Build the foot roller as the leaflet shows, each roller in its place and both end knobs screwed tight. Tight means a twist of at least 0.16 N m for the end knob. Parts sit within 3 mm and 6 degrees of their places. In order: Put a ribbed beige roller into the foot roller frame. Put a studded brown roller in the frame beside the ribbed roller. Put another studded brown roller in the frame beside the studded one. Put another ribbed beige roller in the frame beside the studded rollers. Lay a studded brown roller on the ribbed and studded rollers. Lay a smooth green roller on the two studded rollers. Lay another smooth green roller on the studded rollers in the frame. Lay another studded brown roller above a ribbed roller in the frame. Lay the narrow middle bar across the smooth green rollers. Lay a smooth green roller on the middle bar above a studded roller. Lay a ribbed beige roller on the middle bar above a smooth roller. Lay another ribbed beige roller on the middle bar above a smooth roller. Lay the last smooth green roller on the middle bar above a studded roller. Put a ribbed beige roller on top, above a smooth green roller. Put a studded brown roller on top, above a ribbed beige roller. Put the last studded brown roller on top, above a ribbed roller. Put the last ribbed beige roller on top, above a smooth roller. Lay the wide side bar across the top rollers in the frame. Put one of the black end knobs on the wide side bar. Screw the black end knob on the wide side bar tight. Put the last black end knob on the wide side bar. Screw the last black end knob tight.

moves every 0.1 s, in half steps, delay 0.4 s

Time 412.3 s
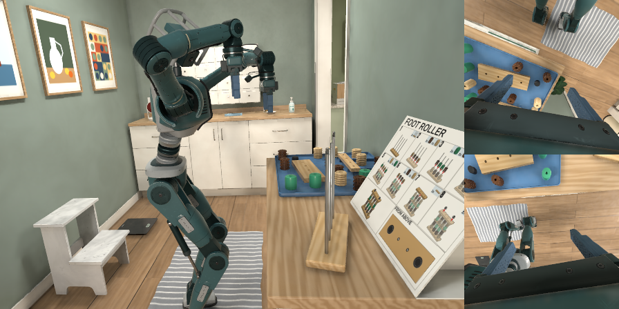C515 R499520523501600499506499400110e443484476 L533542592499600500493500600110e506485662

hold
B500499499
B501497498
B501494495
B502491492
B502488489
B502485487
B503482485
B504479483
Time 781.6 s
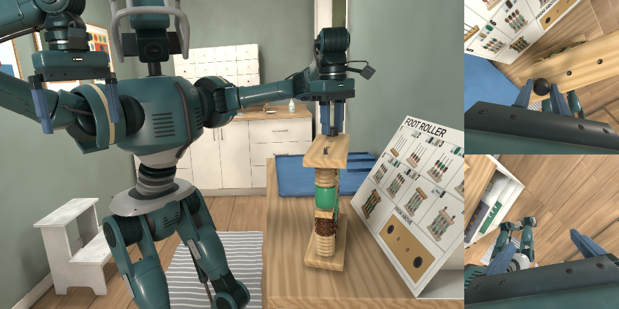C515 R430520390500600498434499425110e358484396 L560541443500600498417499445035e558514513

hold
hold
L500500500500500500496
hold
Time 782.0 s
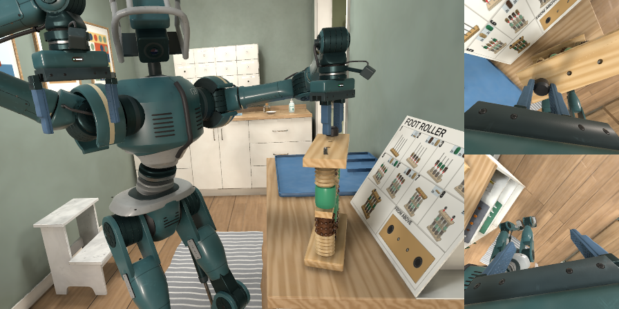C515 R430520390500600498434499425110e358484396 L560541443500600498417499445029e558514513

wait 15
L498500499500514500500
L498500499500544500500
L500500500500570500500
L500500500500580500500
L500500500500582500500
L500500500500582500500
L500500500500582500500
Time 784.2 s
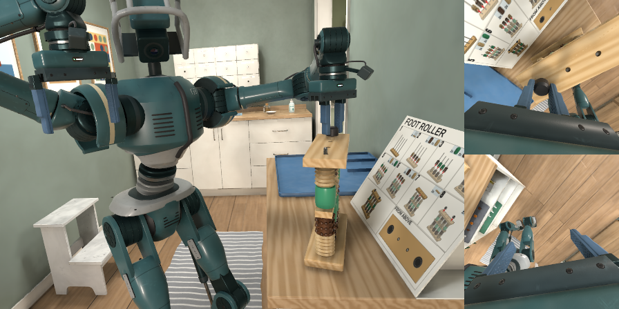C515 R430520390500600498434499425110e358484396 L560541442500600498407499463029e558514513

L500500500500584500500
L500500500500584500500
L500500500500584500500
L500500500500582500500
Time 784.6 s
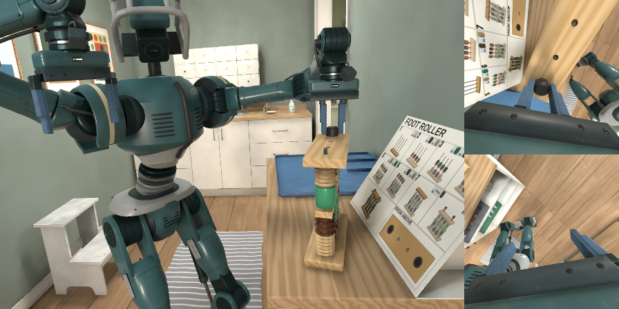C515 R430520390500600498434499425110e358484396 L559541442499600499404499528029e558515513

L500500500500582500500
L500500500500584500500
L500500500500584500500
L500500500500582500500
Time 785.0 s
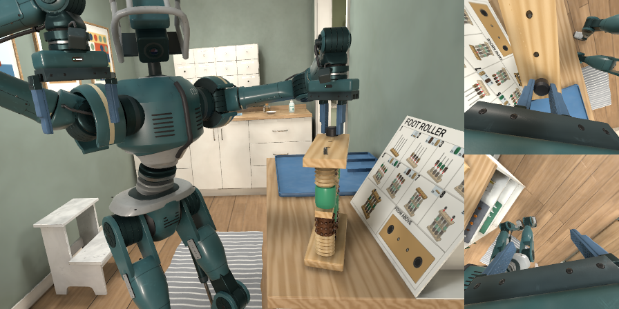C515 R430520390500600498434499425110e358484396 L559541442498600500437499577029e558515512

L500500500500582500500
L500500500498584499500
L500500500498582499500
L500500500500582500500
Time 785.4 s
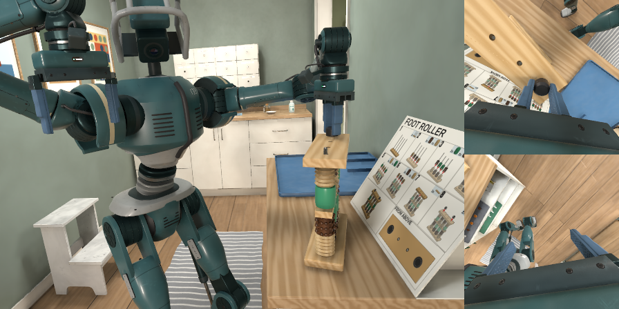C515 R430520390500600498434499425110e358484396 L558541442499600501491499600029e558516512

L500500500500582500500
L500500500500582500500
L500500500500570500500
L500500500500540500500
